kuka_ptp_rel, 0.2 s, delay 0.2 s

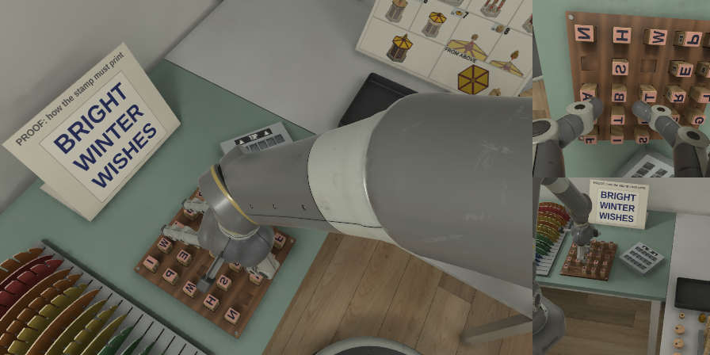R joints -28 28 -8 119 0 34 -24, 512 172 71, 6 3 -100, 88 48 7, 34, tips 0 -34 176, 30 125 157, 0 24 178, -30 125 157. Torso joints 755. Camera 310 263 749, 40 -28 -87, -51 -86 5

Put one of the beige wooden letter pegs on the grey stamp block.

PTP_REL {A1 0.05, A2 0.10, A3 0.03, A4 -0.03, A5 0.05, A6 -0.07, A7 -0.02}
GRIP(19.6)
SET_thumb({thumb_x 0.0, thumb_y 2.8, thumb_z 1.0})
SET_index({index_x 0.0, index_y 1.0, index_z -1.0})
SET_middle({middle_x 0.0, middle_y 2.1, middle_z 1.5})
SET_ring({ring_x 0.0, ring_y 1.0, ring_z -1.0})
